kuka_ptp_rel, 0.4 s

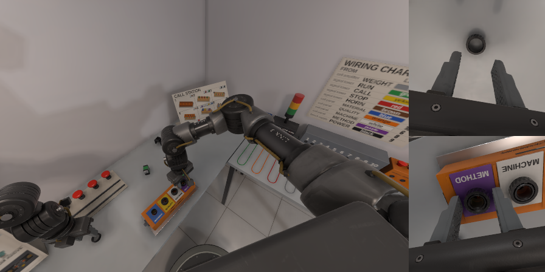R joints 83 1 -108 91 -72 -7 148, 456 -18 827, 0 -1 -100, -53 85 -1, 40. L joints 89 57 -125 125 -60 -20 -29, 355 368 821, 0 0 -100, -4 -100 0, 40. Torso joints 758. Base. Camera 128 -23 1456, 67 -21 -71, -29 -96 0

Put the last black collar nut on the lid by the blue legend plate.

R: PTP_REL {A1 1.74, A2 -0.45, A3 -2.66, A4 0.84, A5 3.16, A6 1.13, A7 -24.67}
L: PTP_REL {A1 -0.01, A2 0.05, A3 0.00, A4 -0.02, A5 0.03, A6 0.01, A7 -0.07}
